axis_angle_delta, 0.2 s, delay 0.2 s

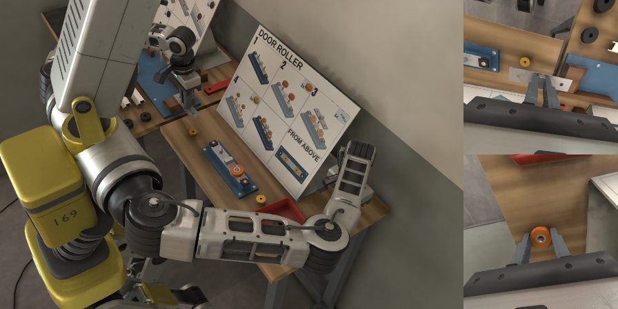R 536 -259 23, 0 0 -100, 2 100 0, 37. L 372 244 97, 0 0 -100, 4 100 0, 11. Base. Camera -83 -646 970, 38 55 -74, 83 -56 1

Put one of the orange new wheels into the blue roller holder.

right position: -1.4 0.0 3.1; rotation: -0.07 -0.01 1.00 0.2; gripper: 3.1
left position: 0.0 0.0 0.0; rotation: -0.48 -0.87 -0.09 0.1; gripper: 0.0
